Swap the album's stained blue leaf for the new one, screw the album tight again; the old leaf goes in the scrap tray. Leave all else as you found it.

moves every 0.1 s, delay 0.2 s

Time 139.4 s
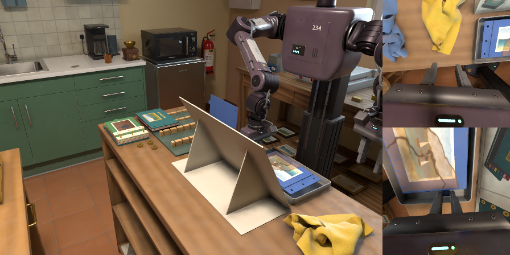C525 R556642482504600503413505450016e545535546 L612601408500600500466499594040e678520440

R500504501500500500514e505506496
Re503504498
hold
hold
hold
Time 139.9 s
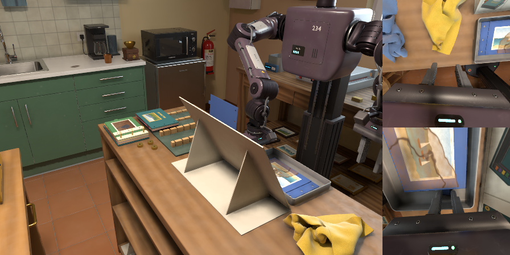C525 R556645482504600503413505450030e546538545 L612601408500600500466500594040e678521440

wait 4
R499499503
hold
hold
hold
R500479502499500501500
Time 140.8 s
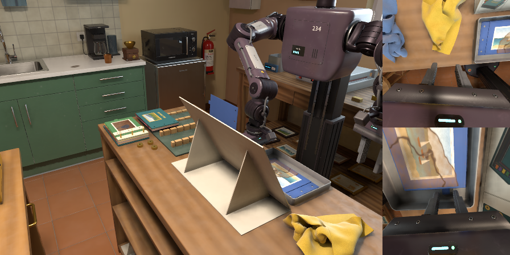C525 R556645482504600503413505450030e546538546 L612601408500600500466500594040e678521440

R500457503499500502500
R497443506498500503500
R492438514497500504500e486459519
R480447530496499506500e478460533
R470461546495497509500e472467547
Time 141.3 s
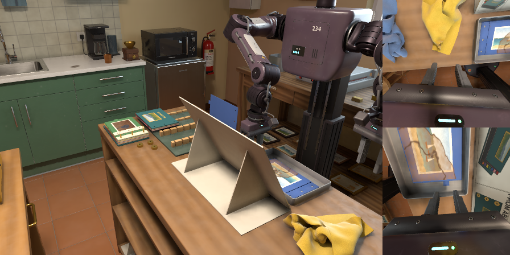C525 R554626484501600500413500450030e539523553 L612601408500600500466499594040e678521440

R464471554494496510500e472474557
R462476557494496510500e477479561
R461480557494496510500e482483566
R461482556494496509500e488489569
R459487555493496510500e493497574 L501499501
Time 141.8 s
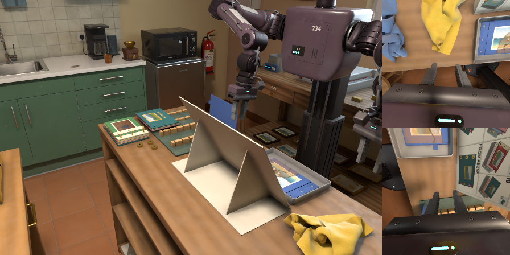C525 R536607510483598488418479446030e525508587 L612601408500600500466500594040e678521440

R456491554492496511500e499506578
R454497552492496511500e506516581
R453501549492495511500e514529582
R453503547491495511500e525538581
R454504547491496510500e535543574
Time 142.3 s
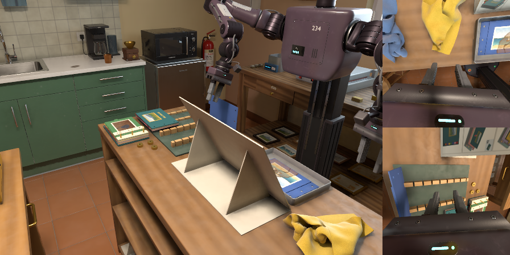C525 R512602539466590472429456445030e527514632 L612601408500600500466499594040e678521440

R456505546491496510500e544550567
R457505545491496511500
R464508544489497514500e553537543
R475511542485499518500e558526535
R485512540483501520500e552514526
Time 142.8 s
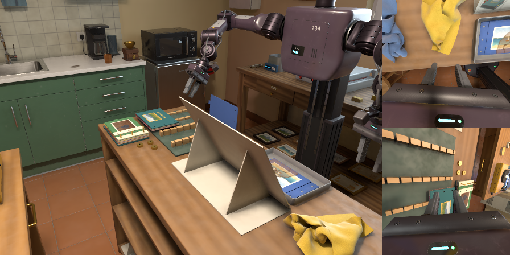C525 R489604561454577456443436448030e547535662 L612600408500600500466500594040e677520440

R495508528485502518500e533506514
R502506518488503515500e516503506
R503506514488503513500e501500500
R503507515489502513500e482490494
R504507516490502513500e460481485
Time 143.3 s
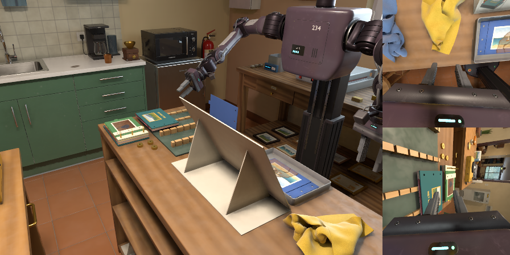C525 R482610580432542440469409472030e570543674 L612600408500600500466500594040e677520440

R512508516490503512500e447486475
R519508515489504511500e446501467
R522508515489504511500e451518463
R519506510492503508500e468521472
R514504504496502503500
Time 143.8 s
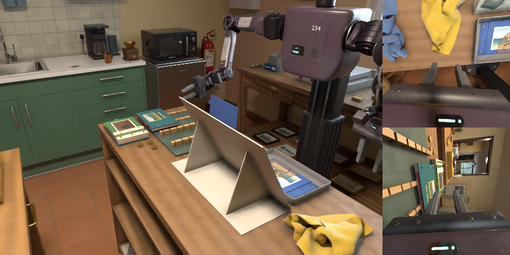C525 R488615590422514439490401491030e547541662 L612601408500600500466500594040e677520440

R511501502498502501500
R511501501e500508498
R511502501499501501500e504508502
R510502502e507509504
R510502502499501500500e508508505
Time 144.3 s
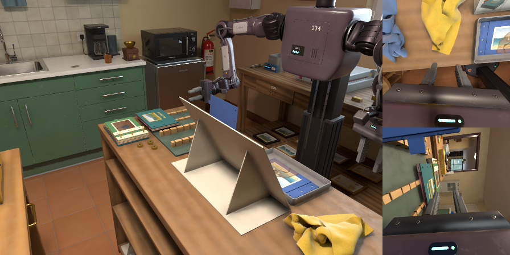C525 R495617592419506442495400497030e544546659 L612601408500600500466500594040e677520440

R510502503499501501500e509507506
R510502503500501501500e509506506
R510502503500501500500e510506506
R510501503499501501500e511507507
R512502503499502501500e512508507
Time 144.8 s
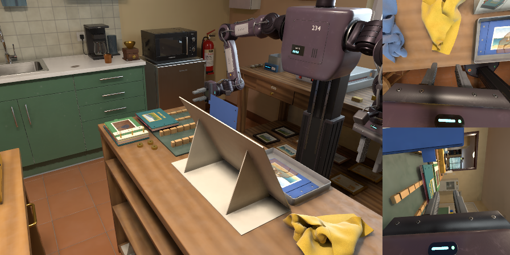C525 R500618593418504443496400497030e550549662 L612601408500600500466500594040e677520440

R513502503e515508508
R513501504500502501500e515508507
R514502505500502501500e514508506
R513502504499502501500e513509505
R513502504499502501500e515509506
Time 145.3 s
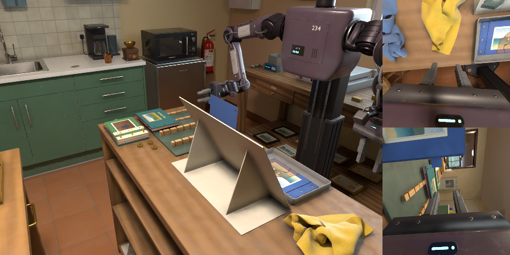C525 R505619595416503446497400498030e556553665 L612601408500600500466500594040e677520440

R514501503e517508506
R517502501499502501500e518509506
R523503495499502501500e523516504
R527502488499502501500e530520504
R524501482e531519503
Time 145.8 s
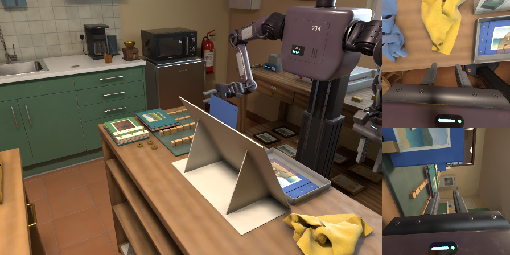C525 R513620596414501449499400499030e565558668 L612600408500600500466500594040e677520440

R516500481e526516500
R507499488
R502500497500500500500
R500500501
hold
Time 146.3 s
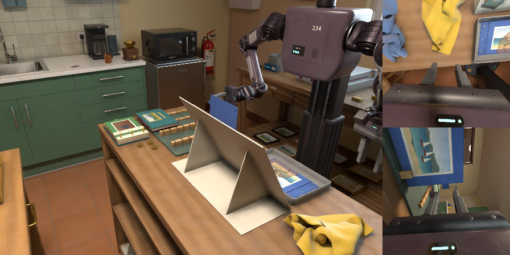C525 R523621587413500451500400500030e578566670 L612601408500600500466499594040e677520440

R498500500
R492500494499499502500e504506498
R486500490e507509497
R487500492e503507497
R491500496
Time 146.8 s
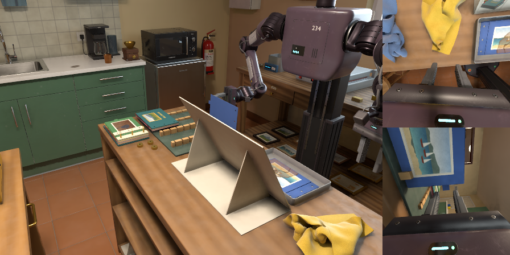C525 R520621586413498450502400501030e580568669 L612601408500600500466500594040e677520440

R496500499500499500500
R500500500
hold
R501499501500500500477
hold
